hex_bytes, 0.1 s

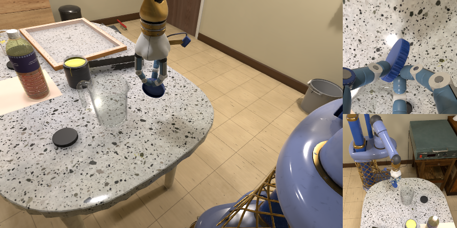R -25 350 515, 1 100 6, -21 6 -98, 11, tips 0 -23 146, 8 5 146, -8 4 147. Camera 530, 6 68 73, 100 -9 0

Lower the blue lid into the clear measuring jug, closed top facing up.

7927FD71A8357F2800EF3800800800800800800800800800
